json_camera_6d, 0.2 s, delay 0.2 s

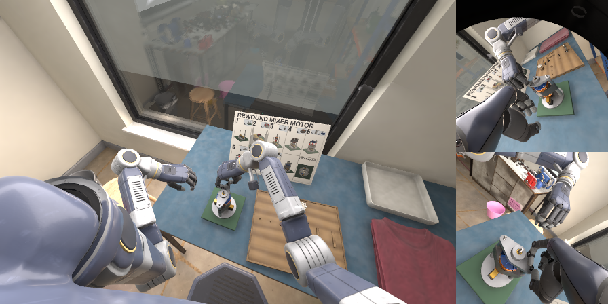R -1 134 704, 0 63 77, -100 -8 6, 0, tips 10 39 105, 26 54 108, 6 45 72, -10 41 64, -22 40 57. L -160 140 674, 20 59 78, -97 23 7, 19, tips 15 -30 125, 21 -64 125, 4 -65 126, -12 -65 122, -28 -67 109. Base. Camera 764, 0 -63 -77
{"right": {"position": [-0.001, 0.134, 0.704], "rotation": [-0.097, 0.769, -0.631, -0.995, -0.077, 0.059], "gripper": 0.000, "thumb": [0.010, 0.039, 0.105], "index": [0.026, 0.054, 0.108], "middle": [0.006, 0.045, 0.072], "ring": [-0.010, 0.041, 0.064], "little": [-0.022, 0.040, 0.057]}, "left": {"position": [-0.160, 0.140, 0.674], "rotation": [0.137, 0.770, -0.624, -0.969, 0.234, 0.075], "gripper": 0.019, "thumb": [0.015, -0.030, 0.125], "index": [0.021, -0.064, 0.125], "middle": [0.004, -0.065, 0.126], "ring": [-0.012, -0.065, 0.122], "little": [-0.028, -0.067, 0.109]}, "base": [0.000, 0.000, 0.000]}

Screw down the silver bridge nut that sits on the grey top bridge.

{"right": {"position": [-0.001, 0.135, 0.704], "rotation": [-0.098, 0.769, -0.632, -0.995, -0.077, 0.060], "gripper": 0.000, "thumb": [0.016, 0.041, 0.104], "index": [0.022, 0.051, 0.106], "middle": [0.006, 0.045, 0.071], "ring": [-0.010, 0.041, 0.064], "little": [-0.021, 0.040, 0.057]}, "left": {"position": [-0.160, 0.140, 0.674], "rotation": [0.137, 0.770, -0.624, -0.970, 0.233, 0.074], "gripper": 0.019, "thumb": [0.015, -0.030, 0.125], "index": [0.021, -0.064, 0.125], "middle": [0.004, -0.064, 0.126], "ring": [-0.012, -0.066, 0.122], "little": [-0.027, -0.067, 0.109]}, "base": [0.000, 0.000, 0.000]}
